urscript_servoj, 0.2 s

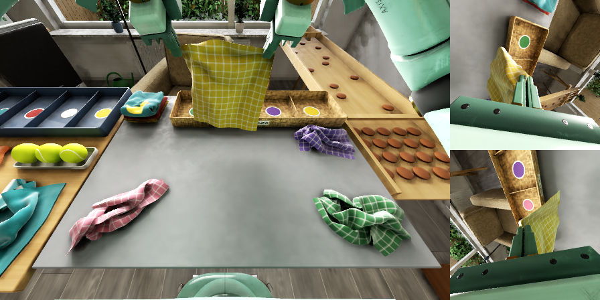R joints 110 23 -57 95 119 -138 26, 611 -100 1075, 52 8 -85, -85 6 -52, 2. L joints 123 30 -75 95 118 -115 14, 615 112 1077, 52 -9 -85, 85 5 52, 2. Torso joints 179. Base. Head 0 52. Camera 217 0 1204, 62 0 -78, 0 -100 0
servoj([1.9166, 0.3975, -0.9933, 1.6666, 2.0777, -2.4010, 0.4602]) # right
rq_move(251) # right
servoj([2.1395, 0.5201, -1.3052, 1.6633, 2.0590, -2.0081, 0.2445]) # left
rq_move(250) # left
set_torso([0.179])
set_base([0.000, 0.000, 0.0000])
set_head([-0.0017, 0.9007])

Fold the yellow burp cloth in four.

servoj([1.9034, 0.3509, -0.9855, 1.6493, 2.0625, -2.4217, 0.4864]) # right
rq_move(255) # right
servoj([2.1254, 0.5612, -1.2958, 1.6796, 2.0582, -2.0067, 0.2197]) # left
rq_move(255) # left
set_torso([0.181])
set_base([0.000, -0.013, -0.0006])
set_head([-0.0034, 0.9005])
